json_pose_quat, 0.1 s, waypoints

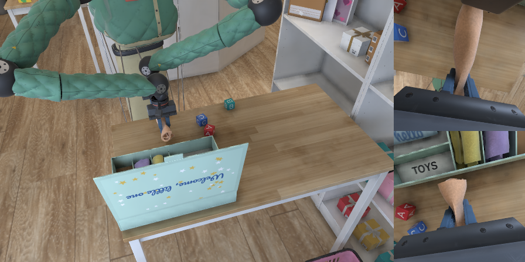R 564 -98 92, 14 -2 -99, -16 -99 0, 19. L 423 -83 90, 13 -2 -99, -15 -99 0, 20. Base. Camera 1492 -335 962, -67 28 -68, 42 91 -4
{"right": {"position": [0.564, -0.098, 0.092], "rotation": [0.004, 0.995, -0.079, 0.069], "gripper": 0.019}, "left": {"position": [0.423, -0.083, 0.090], "rotation": [0.004, 0.995, -0.075, 0.067], "gripper": 0.020}, "base": [0.000, 0.000, 0.000]}

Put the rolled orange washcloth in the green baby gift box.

{"right": {"position": [0.569, -0.104, 0.100], "rotation": [0.005, 0.996, -0.076, 0.051], "gripper": 0.018}, "left": {"position": [0.428, -0.088, 0.099], "rotation": [0.004, 0.996, -0.077, 0.049], "gripper": 0.017}}
